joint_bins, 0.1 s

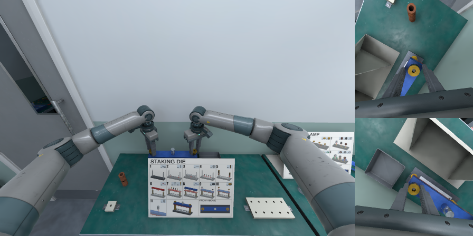R joints 79 25 -85 89 -101 89 -142, 652 -106 982, 1 0 -100, -44 90 -1, 33. L joints 70 28 -71 89 72 -99 4, 658 151 983, -1 0 -100, 79 61 -1, 51. Torso joints 809. Base. Camera 147 0 1554, 84 -1 -55, -1 -100 0

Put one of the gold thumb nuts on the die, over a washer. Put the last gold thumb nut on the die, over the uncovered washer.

128 128 128 128 128 128 128 57 127 128 130 128 127 127 148 102 128 128 128 128
